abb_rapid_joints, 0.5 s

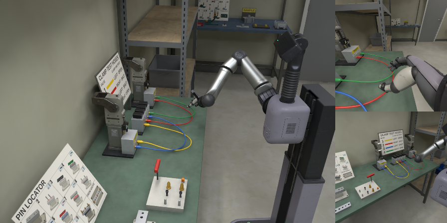R joints 149 47 10 125 60 87 22, 452 -382 1001, 66 -38 -64, -50 -86 0, 44, tips 13 11 104, 20 67 105, 6 67 105, -8 34 55. Torso joints 769. Base. Camera 686 1328 1893, -5 -88 -48, -100 5 1
MoveAbsJ [148.7,46.5,9.5,124.7,60.3,87.1,22.4], vmax, fine, tool0;
g_MoveTo 44.2;
Set_thumb [12.7,10.5,104.3];
Set_index [20.0,67.4,105.4];
Set_middle [5.7,67.3,105.2];
Set_ring [-8.2,34.0,55.1];
Set_torso [769.2];
Set_base [0.0,0.0,0.0];

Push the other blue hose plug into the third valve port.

Stop;
